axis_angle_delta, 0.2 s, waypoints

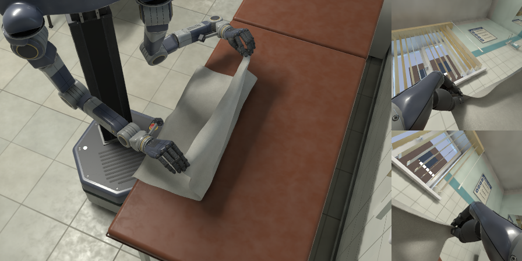R 548 138 877, 80 46 -39, 34 19 92, 0, tips 15 39 125, 22 51 126, 3 48 126, -12 44 120, -27 49 110. L 161 540 878, 92 19 -35, -34 -7 -94, 0, tips 18 -40 125, 22 -52 126, 3 -48 125, -12 -45 120, -28 -49 110. Camera 1214 -85 2073, -53 21 -82, 36 93 0

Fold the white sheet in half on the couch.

right position: -2.7 -2.5 -2.9; rotation: -0.38 0.25 -0.89 1.7; thumb: 0.5 3.6 -1.8; index: -0.3 -2.2 -1.1; middle: 0.3 -1.1 -0.7; ring: 0.0 0.0 0.0; little: 0.0 0.0 0.0
left position: -2.8 -2.6 -2.9; rotation: -0.22 0.87 -0.44 2.3; thumb: 0.2 -3.7 -1.9; index: -0.3 2.3 -1.1; middle: 0.2 1.0 -0.5; ring: 0.0 0.0 0.0; little: 0.0 0.0 0.0
